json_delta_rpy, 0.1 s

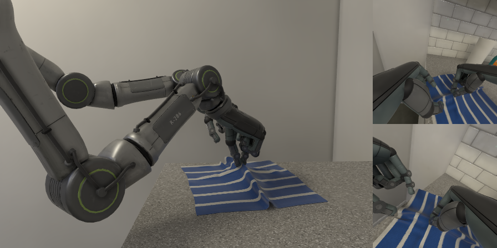R 668 -255 43, 12 19 -98, 85 -53 0, 0, tips 18 46 149, 21 60 149, 8 54 74, -12 51 67, -26 49 61. L 706 -166 84, -40 -58 -71, -83 56 0, 27, tips 18 -25 148, 18 -87 149, 7 -52 88, -12 -48 78, -25 -46 71. Camera 68 -789 309, 61 77 -20, 78 -63 -5

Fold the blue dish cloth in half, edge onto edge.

{"left": {"position": {"x": 1.1, "y": -1.0, "z": -1.3}, "rotation": {"roll": 0.5, "pitch": 0.0, "yaw": 0.4}, "grip": 0.24}}
